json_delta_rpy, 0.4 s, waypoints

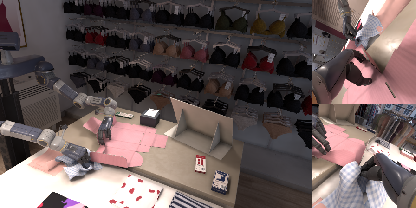R 724 -87 26, 9 38 -92, 95 25 20, 0, tips 15 43 125, 24 49 125, 7 48 127, -10 40 65, -21 39 59. L 698 119 23, 34 -9 -94, -12 98 -13, 65, tips 15 -7 125, 23 -86 126, 6 -87 126, -10 -40 66, -21 -39 60. Base. Camera 1460 -783 820, -40 82 -41, 88 46 7

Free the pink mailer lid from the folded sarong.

{"right": {"position": {"x": 0.8, "y": 0.3, "z": -0.5}, "rotation": {"roll": 0.0, "pitch": 0.1, "yaw": 0.0}, "thumb": {"thumb_x": 2.9, "thumb_y": 33.4, "thumb_z": -15.8}, "index": {"index_x": -5.5, "index_y": -16.0, "index_z": -7.5}, "middle": {"middle_x": -3.1, "middle_y": -16.5, "middle_z": -9.9}, "ring": {"ring_x": 0.1, "ring_y": -0.1, "ring_z": -5.1}, "little": {"little_x": 0.3, "little_y": 0.0, "little_z": -3.6}}, "left": {"position": {"x": -1.1, "y": 1.1, "z": -11.4}, "rotation": {"roll": -0.9, "pitch": 0.8, "yaw": 0.4}, "grip": 0.68, "thumb": {"thumb_x": 12.4, "thumb_y": 1.2, "thumb_z": 0.2}, "index": {"index_x": 0.0, "index_y": 1.6, "index_z": 0.5}, "middle": {"middle_x": 0.0, "middle_y": -0.2, "middle_z": 0.0}, "ring": {"ring_x": -0.1, "ring_y": -0.1, "ring_z": -0.7}, "little": {"little_x": 0.5, "little_y": 0.2, "little_z": -0.7}}, "base": {"forward": -0.1, "left": 0.0, "turn_left": 0.0}}
